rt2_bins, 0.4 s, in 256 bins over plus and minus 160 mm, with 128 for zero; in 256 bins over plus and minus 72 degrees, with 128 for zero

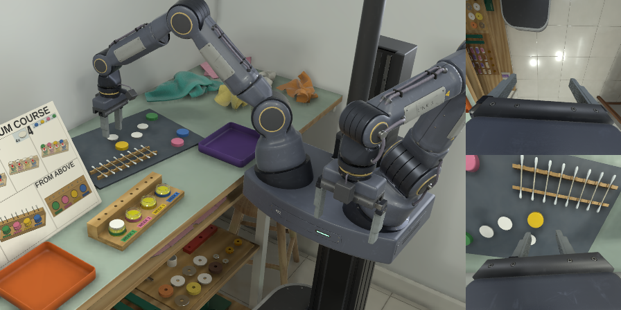R 221 -669 74, 0 0 -100, 99 16 0, 50. L 396 203 264, 0 0 -100, 0 100 0, 110. Base. Camera 1292 570 977, -69 -50 -52, -61 79 5

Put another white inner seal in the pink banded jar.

0 103 99 108 128 128 128 138 128 128 128 128 128 128 0 128 128 128
